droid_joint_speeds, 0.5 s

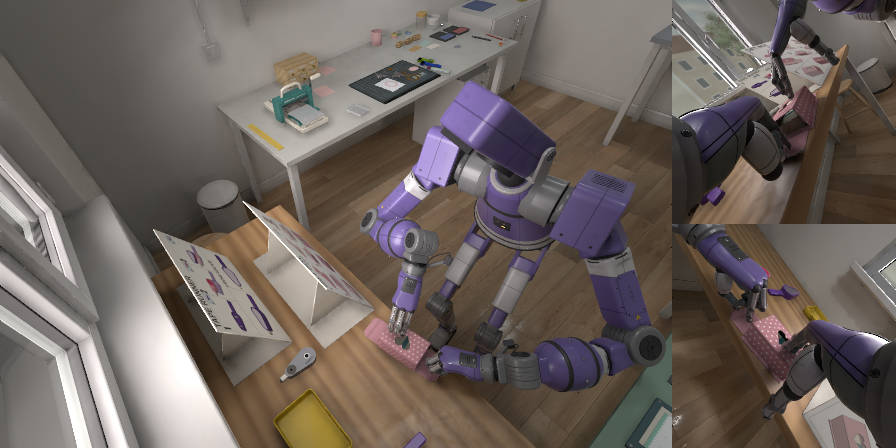R joints 58 30 -41 139 18 -101 35, 427 -74 57, 8 -7 -99, 94 35 5, 95, tips 15 -9 124, 21 101 126, 4 102 125, -13 103 121. L joints 50 44 -35 111 84 -38 -47, 485 55 10, 28 -43 -86, -31 80 -50, 0, tips 21 -44 80, 17 -50 125, 6 -44 74, -10 -40 66. Torso joints 344. Base. Camera 896 188 1001, -47 -50 -73, -66 74 -9

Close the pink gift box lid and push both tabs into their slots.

[0.02, -0.01, 0.01, 0.00, 0.01, -0.02, 0.00, 0.01, 0.000, 0.000, 0.000, 0.000, 0.003, -0.001, 0.000, 0.000, 0.000, 0.000, 0.000, 0.000, 0.00, 0.00, 0.00, 0.00, 0.00, 0.00, 0.00, 1.00, 0.000, 0.000, 0.000, 0.000, 0.000, 0.000, 0.000, 0.000, 0.000, 0.000, 0.000, 0.000, 0.000, 0.000, 0.000, 0.000]
